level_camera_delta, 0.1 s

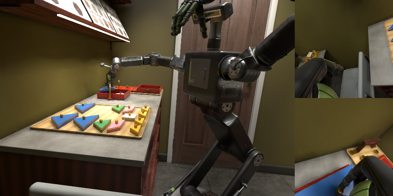R -310 242 1518, -11 99 2, -43 -6 90, 2, tips 15 34 124, 16 57 126, 6 45 63, -10 43 56, -22 42 51. L 134 -80 634, 0 100 0, 93 0 38, 96, tips 15 12 123, 21 -106 124, 4 -106 125, -13 -107 122, -28 -104 102. Base. Camera 1196, 1 22 98, 100 -4 0

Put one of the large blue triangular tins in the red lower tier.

R501503500500498502498t501514495i503485494m500500500r500500500l500500500 L500500500500500500500 B500500500
